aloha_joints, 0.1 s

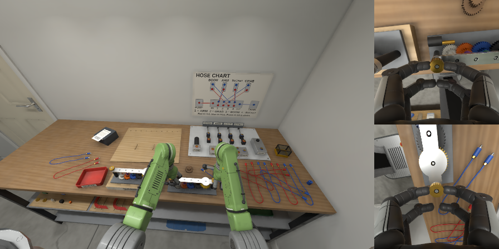R joints -7 -5 41 83 105 165 120, 477 -150 84, 0 0 -100, 99 -14 0, 20, tips 18 -18 131, 18 18 131, -18 12 129, -18 -13 129. L joints -13 -26 87 41 134 128 -131, 470 108 84, 0 0 -100, -14 -99 0, 19, tips 18 18 131, 18 -17 131, -18 -8 127, -18 8 127. Torso joints 780. Base. Camera 119 3 778, 77 3 -63, 3 -100 0
[-0.227, -0.448, 1.516, 0.721, 2.345, 2.236, -2.287, 0.15, 0.018, 0.018, 0.131, 0.018, -0.017, 0.131, -0.018, -0.008, 0.127, -0.018, 0.008, 0.127, -0.120, -0.089, 0.708, 1.447, 1.829, 2.880, 2.090, 0.16, 0.018, -0.018, 0.131, 0.018, 0.018, 0.131, -0.018, 0.012, 0.129, -0.018, -0.013, 0.129, 0.780, 0.000, 0.000, 0.000]

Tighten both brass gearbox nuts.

[-0.211, -0.424, 1.478, 0.749, 2.327, 2.264, -2.696, 0.03, 0.018, 0.014, 0.129, 0.018, -0.011, 0.129, -0.018, -0.011, 0.129, -0.018, 0.011, 0.129, -0.129, -0.120, 0.735, 1.452, 1.827, 2.882, 2.483, 0.03, 0.018, -0.013, 0.128, 0.018, 0.008, 0.126, -0.018, 0.008, 0.127, -0.018, -0.008, 0.127, 0.779, 0.000, 0.000, 0.000]
